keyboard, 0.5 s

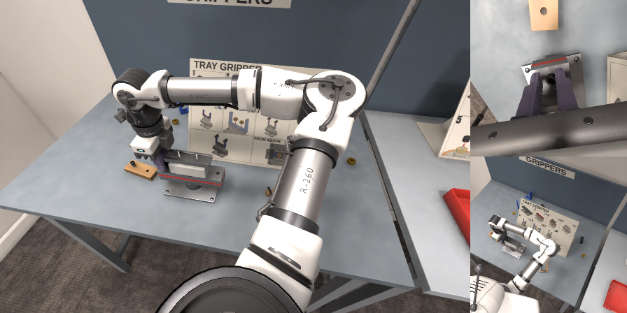R -197 443 383, 0 100 0, 20 0 98, 19. Base. Camera 527, 0 74 68, 100 0 0

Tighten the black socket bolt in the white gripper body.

> d3 w1 x1
